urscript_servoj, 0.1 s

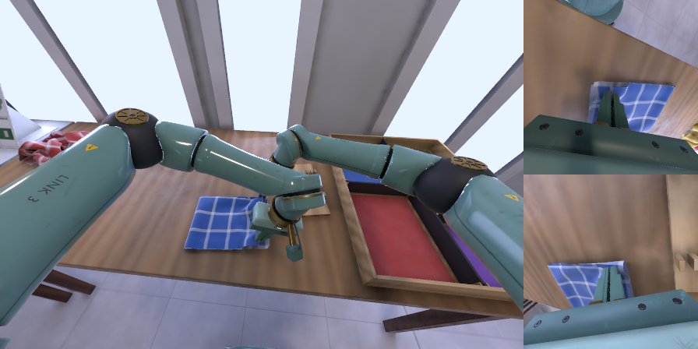R joints 92 12 -93 74 -107 77 34, 550 34 44, -5 36 -93, 4 -93 -36, 2. L joints 104 2 -109 99 -126 112 64, 405 28 43, 0 37 -93, -6 93 37, 3. Torso joints 238. Base. Head 5 45. Camera 191 7 494, 70 6 -71, 9 -100 0
servoj([1.6104, 0.2175, -1.6182, 1.2986, -1.8692, 1.3507, 0.5995]) # right
rq_move(251) # right
servoj([1.8135, 0.0320, -1.9110, 1.7283, -2.1912, 1.9590, 1.1121]) # left
rq_move(249) # left
set_torso([0.238])
set_base([0.000, 0.000, 0.0000])
set_head([0.0856, 0.7871])

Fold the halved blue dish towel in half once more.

servoj([1.5510, 0.2814, -1.5913, 1.3287, -1.8589, 1.2815, 0.5783]) # right
rq_move(255) # right
servoj([1.7924, -0.0655, -1.9589, 1.6190, -2.1908, 1.9777, 1.0836]) # left
rq_move(244) # left
set_head([0.0871, 0.7884])
